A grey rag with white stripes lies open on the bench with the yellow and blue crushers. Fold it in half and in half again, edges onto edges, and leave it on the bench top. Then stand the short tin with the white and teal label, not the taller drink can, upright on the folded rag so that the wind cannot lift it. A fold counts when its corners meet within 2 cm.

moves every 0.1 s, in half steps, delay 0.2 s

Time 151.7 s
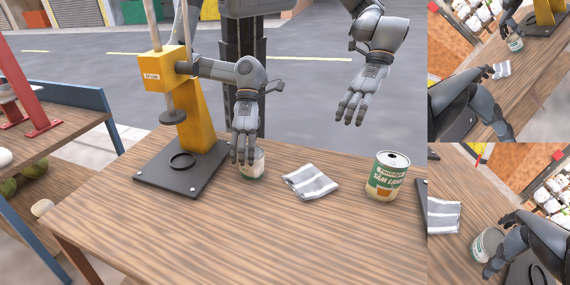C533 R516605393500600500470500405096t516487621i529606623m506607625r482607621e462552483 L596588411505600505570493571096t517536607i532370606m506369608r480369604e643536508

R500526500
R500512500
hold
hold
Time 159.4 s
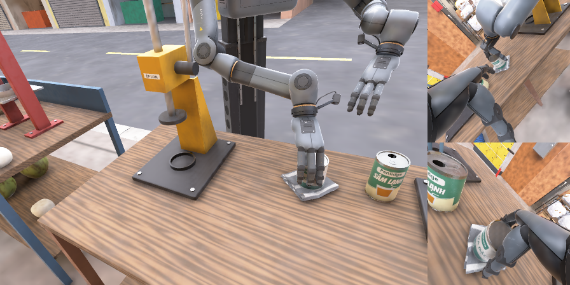C533 R555610378500600500487500401096t517486621i529608623m506606625r482603621e491550463 L607586420504600505567494574096t517536607i532370606m506369608r480369604e650534518

R490418510500498500500 L510490523496480501500
R478426524500494500500 L509490521496480501500
R465444543501488502500e443506521 L509490521498480501500
R452458555501486502500 L508490524498480501500
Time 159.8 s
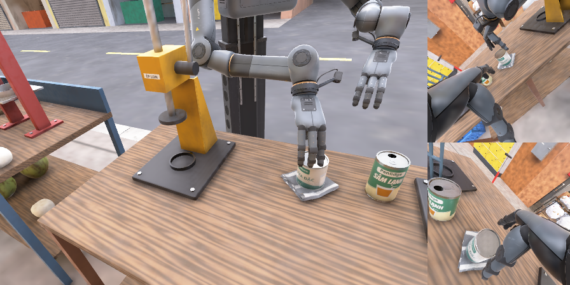C533 R553593381500600499489499401096t517487622i529605624m506607625r482607621e486550464 L610583426502600502554497584096t517536607i532370606m506369608r480369604e651535528

R445468563501484502500 L508490524498480501500
R446470565500484500500 L507490522498480501500
R458478553500488500500 L509490521498478501500
R471486535501492502500 L509490521496480501500
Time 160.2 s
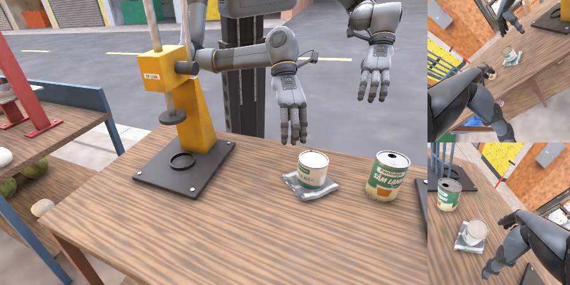C533 R541584393500600499500499400096t517487622i529605624m506607625r482607621e471551473 L611581431501600501540499592096t517536607i532370606m506369608r480369604e651536536

R486492518 L507494515497488500500
R495498506503498500500 L504498505500496500500
hold
hold
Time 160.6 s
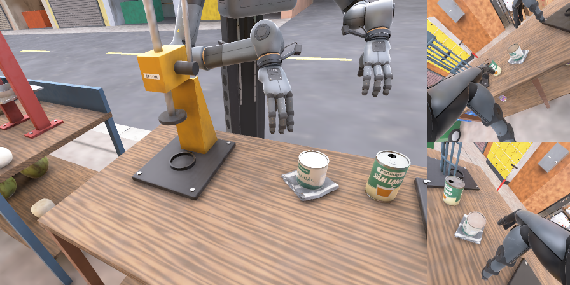C533 R537582398500600499504499400096t517487622i529605624m506607625r482607621e466551477 L613579434500600499531501595096t517536607i532370606m506369608r480369604e650537541

hold
hold
hold
hold
hold
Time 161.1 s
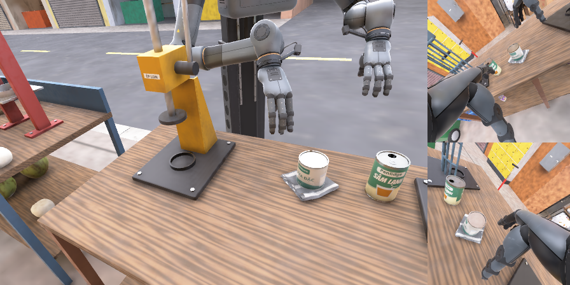C533 R537582398500600500504500400096t517487622i529605624m506607625r482607621e466551477 L613579434500600500531500595096t517536607i532370606m506369608r480369604e650537541

hold
hold
hold
hold
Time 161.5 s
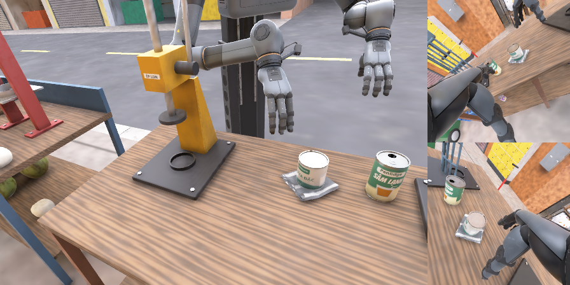C533 R537582398500600500504500400096t517487622i529605624m506607625r482607621e466551477 L613579433500600500531500595096t517536607i532370606m506369608r480369604e650537541

hold
hold
hold
hold
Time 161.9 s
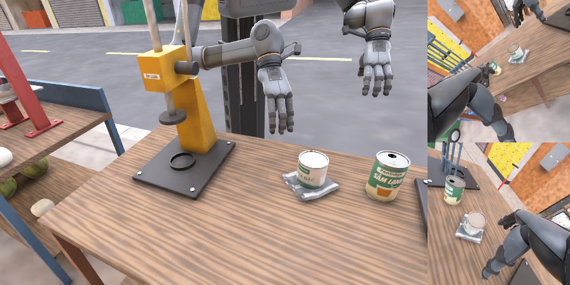C533 R537582398500600500504500400096t517487622i529605624m506607625r482607621e466551477 L613579434500600500531500595096t517536607i532370606m506369608r480369604e650537541

done
